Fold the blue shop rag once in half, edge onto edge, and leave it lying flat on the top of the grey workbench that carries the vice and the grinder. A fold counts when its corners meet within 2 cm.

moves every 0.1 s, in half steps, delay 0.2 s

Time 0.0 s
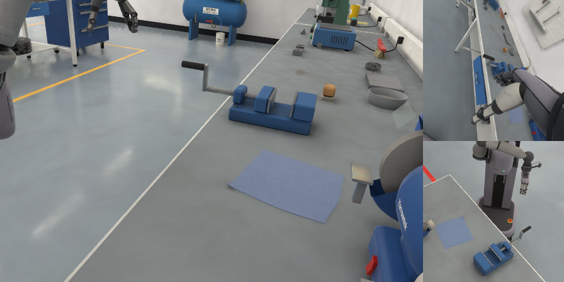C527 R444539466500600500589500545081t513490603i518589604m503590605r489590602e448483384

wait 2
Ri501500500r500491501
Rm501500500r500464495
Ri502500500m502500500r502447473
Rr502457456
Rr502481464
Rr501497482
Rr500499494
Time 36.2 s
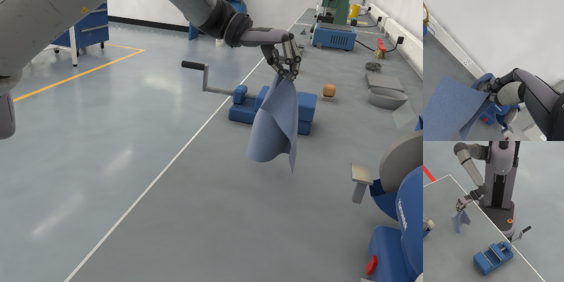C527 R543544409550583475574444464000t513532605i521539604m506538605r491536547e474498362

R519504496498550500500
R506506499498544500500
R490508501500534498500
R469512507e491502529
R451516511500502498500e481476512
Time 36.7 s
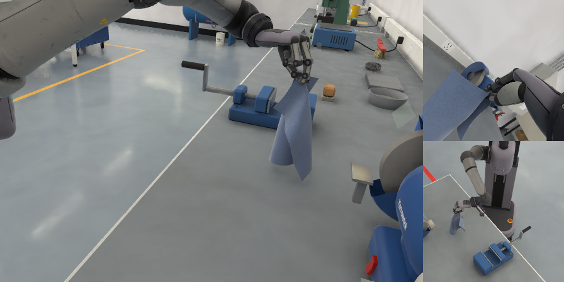C527 R548545407539583459558444441000t514532605i521539605m506538605r491536547e476505376

R432526517500484500500e470456495
R420536517500470500500e470450477
R409546520500460500500e476452467
R405554522500454500500
R403560523500450502500
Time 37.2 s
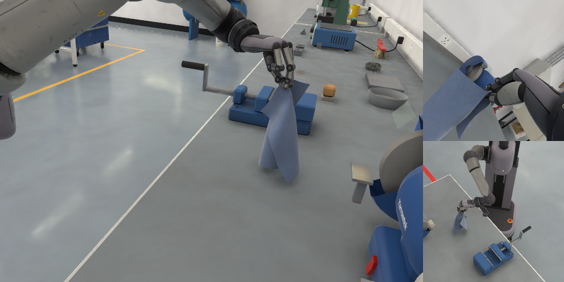C527 R539549409539582459557443440000t514532605i521539605m506537605r491536547e473502379

R403564523500448502500
R409562520500448502500
R418560517500448500500
R432552515500448500500
R442546512500448502500
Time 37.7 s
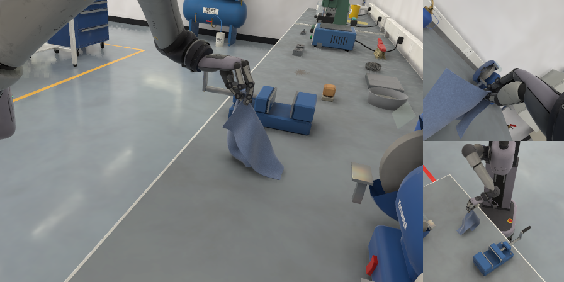C527 R522560414550582473573443462000t513532605i521539604m506538605r491536547e470495373

R455536509500450502500
R465526506500454502500
R477516504500468500500
hold
hold
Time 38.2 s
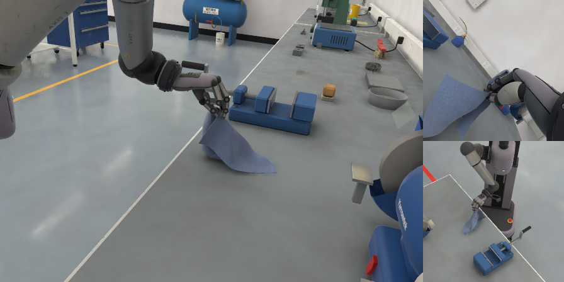C527 R511569417556582491582443489000t512532605i521539604m506538605r491536547e469494369

hold
hold
hold
hold
hold
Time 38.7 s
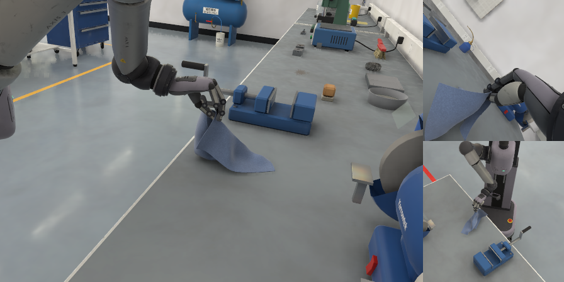C527 R510570417557582496582443495000t512532605i520539604m506539605r491536547e469493368

hold
hold
hold
hold
hold
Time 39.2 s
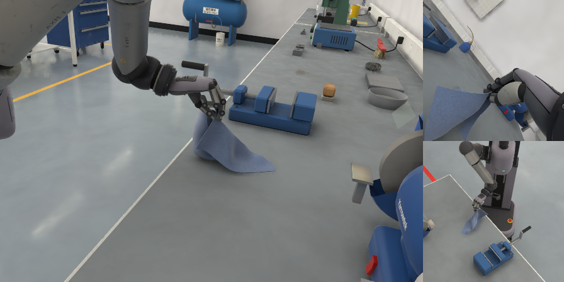C527 R510570417557582496582443495000t512532605i520539604m506539605r491536547e469493368

hold
hold
hold
hold
hold
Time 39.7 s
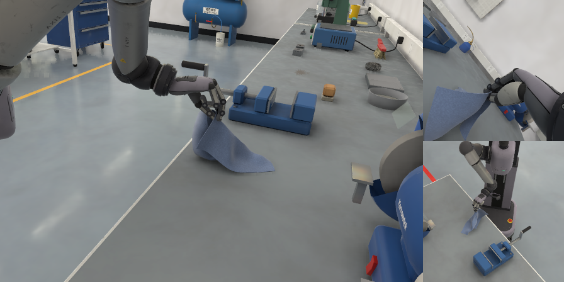C527 R510570417557582496582443495000t512532605i520539604m506539605r491536547e469493368

R502488500503502512500
R506478499504504523500
R510462499506506533500
R512452497508508539500
R512442497509508545500
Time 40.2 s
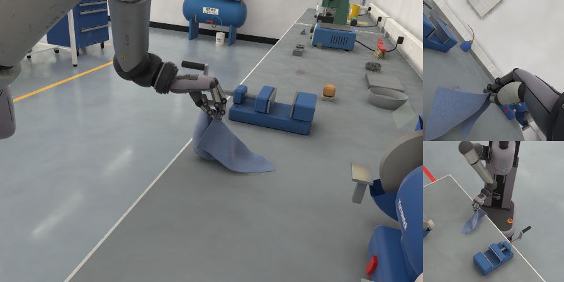C527 R510569417553585496585447494000t512532605i520539604m506539605r491536547e469493365

R512432497509508549500
R511426495510508551500
R507424495510510551500e496508443
R501426494510510551500
R495428491508510551500
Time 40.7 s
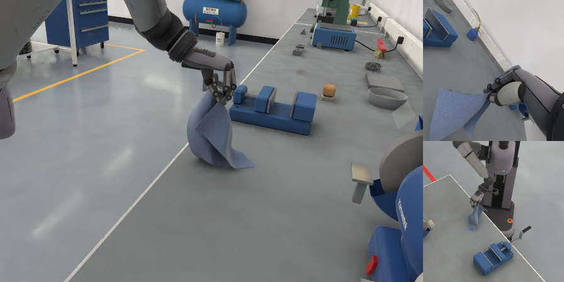C527 R512559416526596498596474486000t513532605i521539604m506539606r491536547e467491352

R487434490508510551500
R479444492509508549500
R473458493509508547500
R470472495507508543500
R472486495506508539500
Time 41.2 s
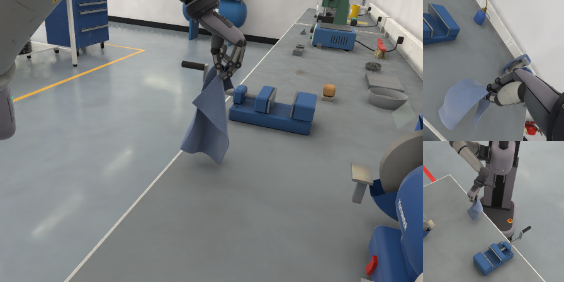C527 R511546415493600504597508479000t513533605i521539605m506539606r491536547e467493345

R476494497504506533500
R482498498503504525500
hold
hold
hold
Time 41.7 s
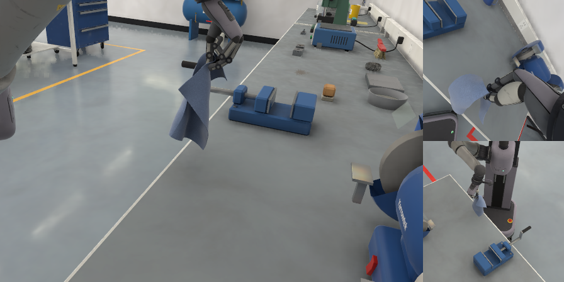C527 R505543414468594509591533476000t513533605i521540605m506539606r491536547e469494345

hold
R498500502
hold
hold
hold
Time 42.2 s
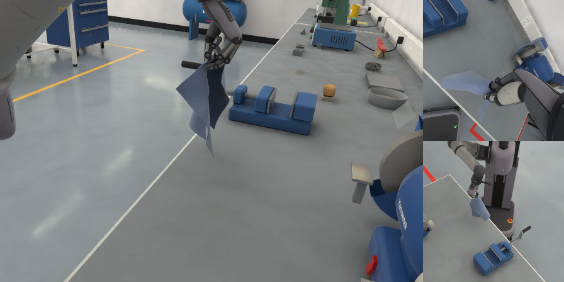C527 R504542414466593509590536475000t513533605i521540605m506539606r491536547e469495344

hold
hold
hold
hold
hold
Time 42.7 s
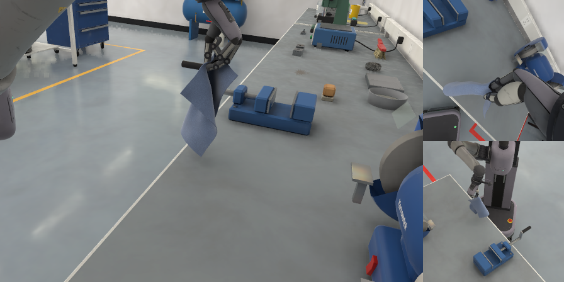C527 R504543414466593509590536475000t513533605i521540605m506539606r491536547e469495345

hold
hold
hold
hold
hold
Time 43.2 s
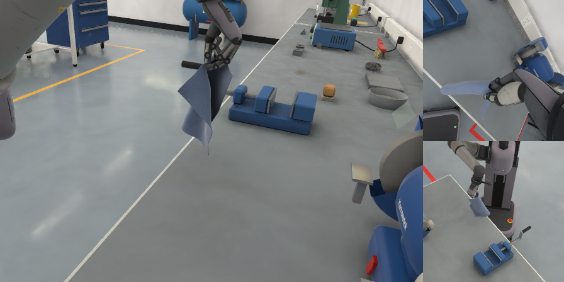C527 R504543414466593509590536475000t513533605i521540605m506539606r491536547e469495345

hold
hold
hold
hold
hold
